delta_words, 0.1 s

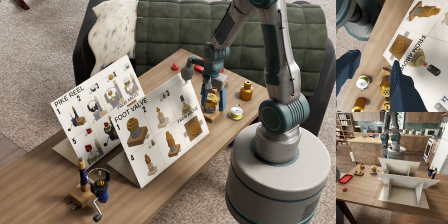R 189 1218 1469, -7 100 2, -89 -7 46, 63. Base. Camera 1410, 2 66 75, 100 -3 0

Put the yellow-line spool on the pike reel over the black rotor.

R right 51 down 19 away 51 ccw 1 tipright 1
